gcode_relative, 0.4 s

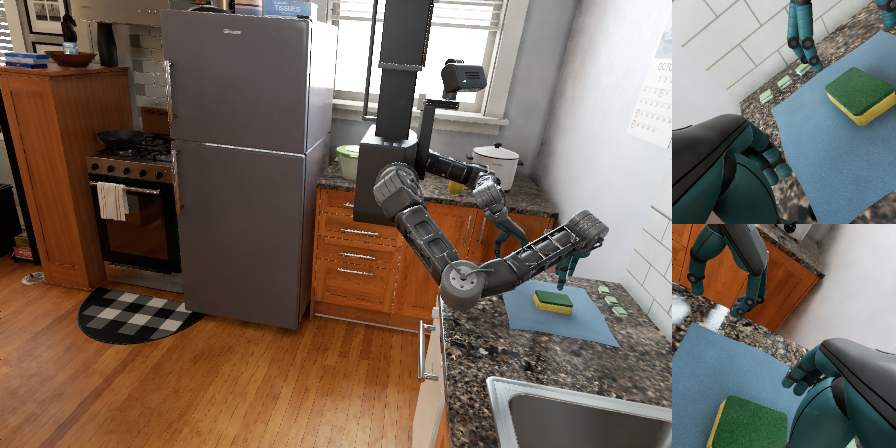R 541 -234 1017, 3 -3 -100, 27 96 -2, 84, tips 15 -2 124, 21 96 126, 4 97 125, -12 97 122. L 431 -71 987, 0 1 -100, -100 1 0, 45, tips 15 -17 124, 21 -77 125, 4 -77 125, -12 -78 122. Base. Camera 54 -1400 1597, -14 91 -40, 98 18 7

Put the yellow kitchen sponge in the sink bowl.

T1 G91 G1 X0.0 Y9.5 Z-6.7 A-1.8 B2.2 C13.0 S83.9
T2 G91 G1 X-0.2 Y0.4 Z-0.4 A0.0 B0.0 C0.0 S45.4
